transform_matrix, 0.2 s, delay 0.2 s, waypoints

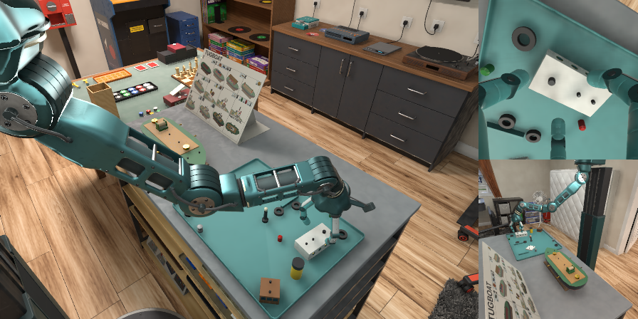R 577 -278 911, 0 0 -100, -99 12 0, 73, tips 0 -45 152, 39 22 152, -39 23 152. Base. Camera 42 -527 1586, 52 58 -63, 75 -67 0
matrix: -0.116 -0.993 -0.002 0.577 -0.993 0.116 0.002 -0.278 -0.002 0.002 -1.000 0.911; gripper: 0.073; thumb: 0.000 -0.045 0.152; index: 0.039 0.022 0.152; middle: -0.039 0.023 0.152
base: 0.000 0.000 0.000

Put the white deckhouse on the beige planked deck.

matrix: -0.115 -0.993 -0.001 0.578 -0.993 0.115 0.002 -0.277 -0.002 0.001 -1.000 0.884; gripper: 0.074; middle: -0.040 0.022 0.152
